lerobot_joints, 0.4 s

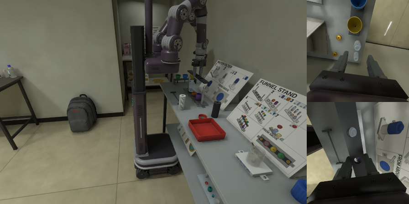R joints -24 12 36 119 -1 12 114, 308 -82 188, 0 0 -100, 100 1 0, 38. L joints 10 38 25 82 0 35 -10, 495 264 172, 0 0 -100, 0 100 0, 57. Torso joints 830. Base. Camera -199 -1138 533, 14 88 -46, 99 -15 0
{"right_j1.pos": -23.5, "right_j2.pos": 12.3, "right_j3.pos": 35.9, "right_j4.pos": 119.3, "right_j5.pos": -0.9, "right_j6.pos": 12.4, "right_j7.pos": 113.8, "right_grip.pos": 40, "left_j1.pos": 9.7, "left_j2.pos": 38.5, "left_j3.pos": 24.6, "left_j4.pos": 82.0, "left_j5.pos": -0.1, "left_j6.pos": 34.9, "left_j7.pos": -9.9, "left_grip.pos": 61, "t1.pos": 830.0, "forward.pos": 0.0, "left.pos": 0.0, "turn_left.pos": 0.0}

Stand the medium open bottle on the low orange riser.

{"right_j1.pos": -23.5, "right_j2.pos": 12.3, "right_j3.pos": 35.9, "right_j4.pos": 119.3, "right_j5.pos": -0.8, "right_j6.pos": 12.5, "right_j7.pos": 113.8, "right_grip.pos": 30, "left_j1.pos": 8.8, "left_j2.pos": 45.0, "left_j3.pos": 26.3, "left_j4.pos": 78.6, "left_j5.pos": -0.1, "left_j6.pos": 30.0, "left_j7.pos": -9.0, "left_grip.pos": 61, "t1.pos": 830.0, "forward.pos": 0.1, "left.pos": 0.2, "turn_left.pos": 0.0}
